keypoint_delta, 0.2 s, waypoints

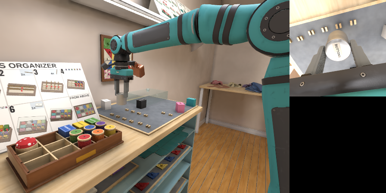R -107 160 725, 0 100 0, -78 0 62, 50. Camera 1136, 1 22 97, 100 -4 0

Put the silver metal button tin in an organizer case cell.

R477499439496501503505501495
